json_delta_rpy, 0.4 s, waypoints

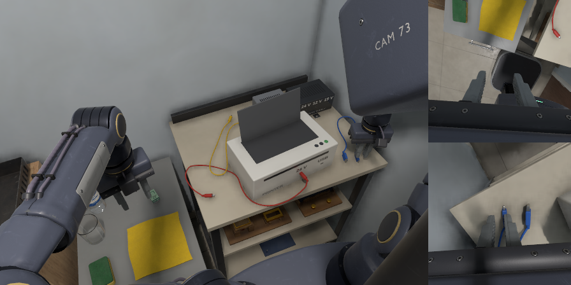R 425 -394 29, 0 0 -100, 33 95 0, 14. L 330 299 263, 0 0 -100, 26 -97 0, 43. Base. Camera -79 183 825, 67 -12 -74, -27 -96 -9

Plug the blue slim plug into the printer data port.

{"right": {"position": {"x": -1.1, "y": -2.8, "z": -5.2}, "rotation": {"roll": 0.0, "pitch": -0.1, "yaw": 0.0}, "grip": 0.15}, "left": {"position": {"x": 0.0, "y": 0.2, "z": -0.1}, "rotation": {"roll": -0.1, "pitch": -0.2, "yaw": -0.5}}}
